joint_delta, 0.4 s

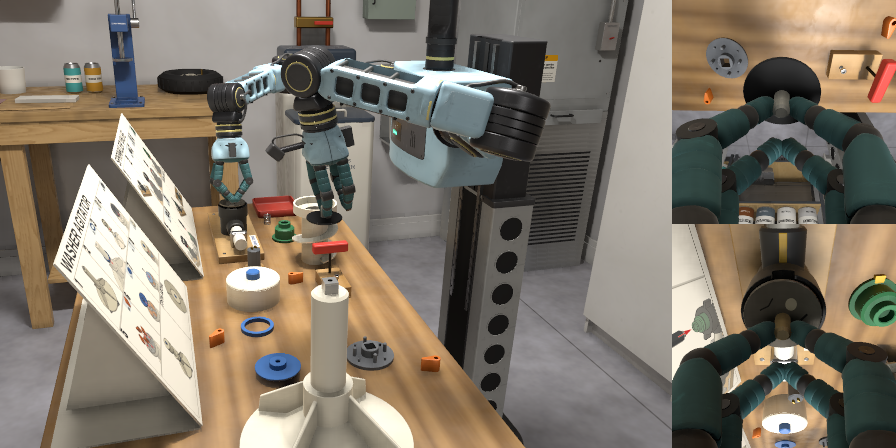R joints 94 39 -96 96 -80 76 55, 494 -101 112, 0 21 -98, -100 0 0, 5, tips 18 -11 130, 19 10 130, -19 5 130, -19 -5 130. L joints 127 71 -111 112 -66 108 -49, 372 319 230, -21 0 -98, 0 -100 0, 7, tips 19 10 130, 19 -14 131, -19 -7 130, -19 4 130. Torso joints 623. Base. Camera 636 1230 568, -26 -89 -37, -96 27 2

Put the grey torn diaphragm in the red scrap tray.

R511501508500509514501495t500512494i500480489m500480488r500520488 L500500500500500500500493t500495498i500510496m500509496r500492496 B500500500
